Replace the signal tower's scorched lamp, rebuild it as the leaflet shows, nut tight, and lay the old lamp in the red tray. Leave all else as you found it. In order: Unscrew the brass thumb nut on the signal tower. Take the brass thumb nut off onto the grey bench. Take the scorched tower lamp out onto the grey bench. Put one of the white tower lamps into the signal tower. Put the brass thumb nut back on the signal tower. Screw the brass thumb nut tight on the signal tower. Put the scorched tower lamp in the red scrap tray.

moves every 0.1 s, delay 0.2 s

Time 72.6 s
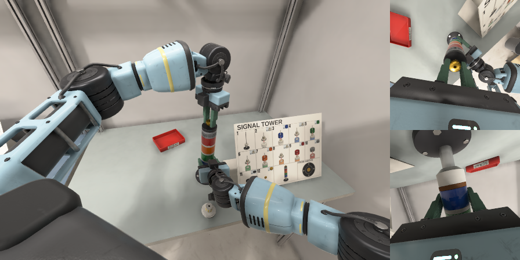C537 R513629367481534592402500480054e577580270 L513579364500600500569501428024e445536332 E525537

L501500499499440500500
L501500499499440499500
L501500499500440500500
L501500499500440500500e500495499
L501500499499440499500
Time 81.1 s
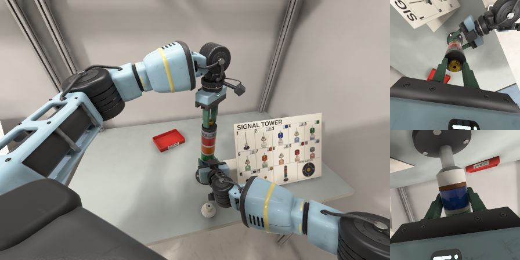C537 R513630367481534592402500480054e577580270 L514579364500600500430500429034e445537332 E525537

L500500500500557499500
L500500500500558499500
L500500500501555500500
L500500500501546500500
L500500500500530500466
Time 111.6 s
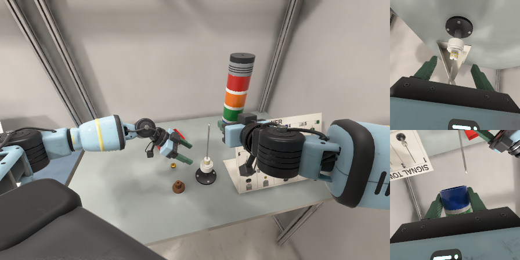C537 R526568350481535592402500480054e603535263 L495617363578563503497500600080e393567315 E525537

R481505525e474506515 L467462499500500488500
R484504521e478505511 L471467499500500490500
R488505516e483506508 L476475498500500492500
R493504510e489504505 L484482499500500494500
R497508505 L492492499500500497500
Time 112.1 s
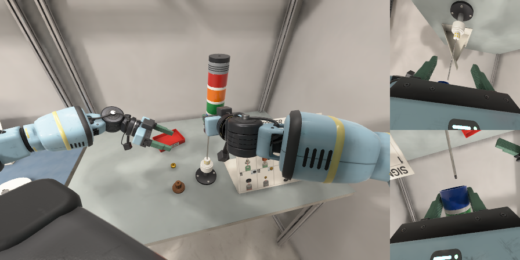C537 R515571364481535592402500480054e589539271 L477597363589546503497500600080e378560304 E525537

R499511502 L498497500
R500512500
R500516499
R500516499
R500513500
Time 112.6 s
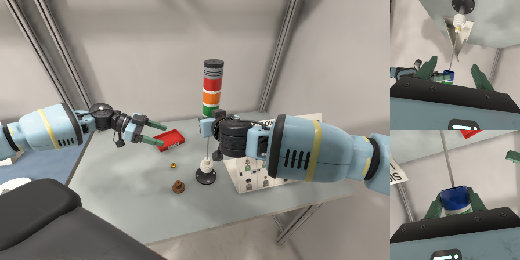C537 R513576367481535592402500480054e586543273 L472592363591541503497500600080e375558301 E525537

R500508500
R500504500
hold
R500500499
hold
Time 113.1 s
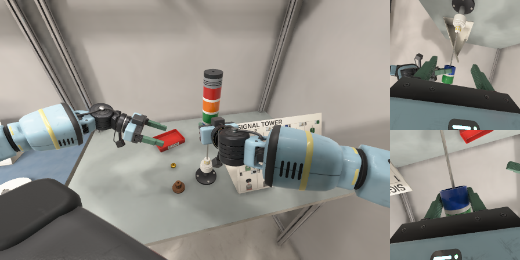C537 R513582367481534592402500480054e586547273 L472592363591541503497500600080e375558301 E525537

R500500500
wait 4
R499500499
R499502499e498498501
R499503500
R499503500
R500503500
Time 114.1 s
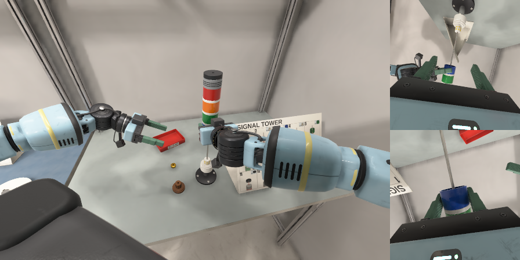C537 R513583366481535592402500480054e585547273 L472592363591541503497500600080e375558301 E525537

R500503500
R500503500
R500503500
hold
hold
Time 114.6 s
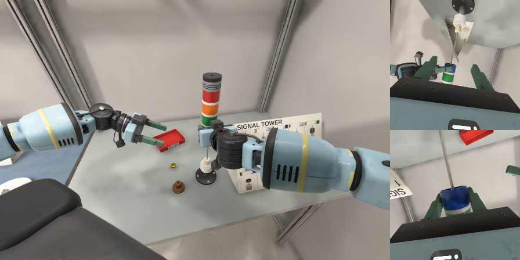C537 R513585367481535592402500480054e585549274 L472592363591541503497500600080e375558301 E525537

hold
R500504499
R500509499
R501515500
R500520500
R500516500
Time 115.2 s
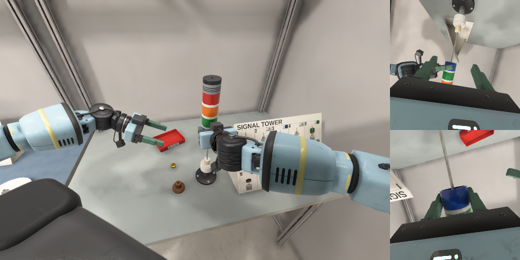C537 R513587367481534592402500480054e585551274 L472592363591541503497500600080e376558301 E525537

R500512499e498507500
R500510500e498504500
R500509500
R500513500
R500516500
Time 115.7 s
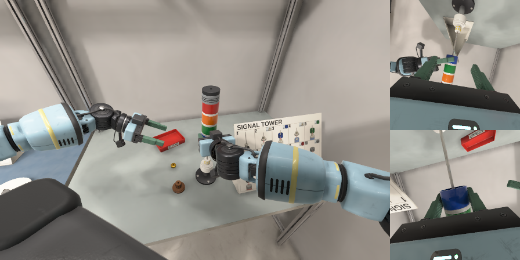C537 R513595367481534592402500480054e584556274 L472592363591541503497500600080e376558301 E525537

R500518499
R500518499
R500513500e497508500
R500510500e498504500
R500509500
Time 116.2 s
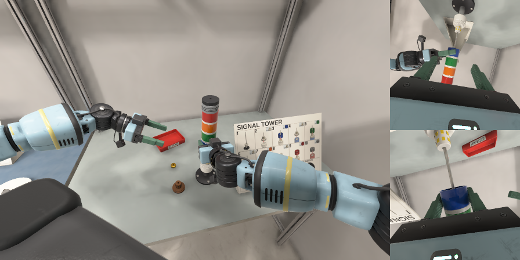C537 R513604367481535592402500480054e583563273 L472592363591541503497500600080e376558301 E525537

R500512500
R500515500
R500518499
R500516499
R500511500
